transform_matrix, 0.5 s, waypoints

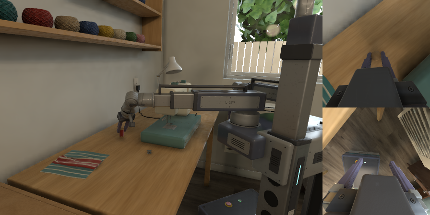R 459 -171 10, 0 0 -100, 0 -100 0, 80. L 387 696 54, 58 9 -81, 15 -99 0, 26. Camera -635 917 436, 89 -39 -24, -40 -92 2
right matrix: 1.000 0.000 -0.001 0.459 0.000 -1.000 -0.001 -0.171 -0.001 0.001 -1.000 0.010; gripper: 0.080
left matrix: 0.803 0.155 0.575 0.387 0.125 -0.988 0.090 0.696 0.583 -0.001 -0.813 0.054; gripper: 0.026

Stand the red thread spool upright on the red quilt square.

left matrix: 0.618 0.651 0.439 0.305 0.534 -0.759 0.374 0.796 0.577 0.003 -0.817 0.053; gripper: 0.021
